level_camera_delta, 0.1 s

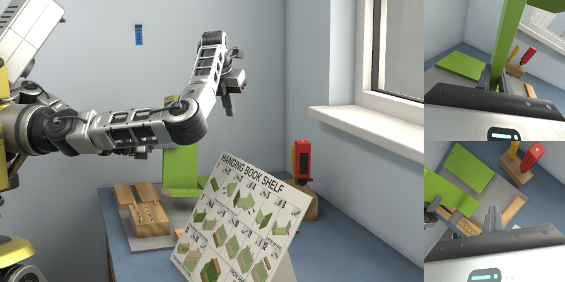R 43 280 1619, 18 91 38, 90 0 -43, 0. L -137 419 1815, 94 13 30, 32 -20 -93, 18. Base. Camera 613, -1 22 98, 100 3 0

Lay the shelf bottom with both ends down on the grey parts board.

R499500499 L499499491474489505482 B500500500
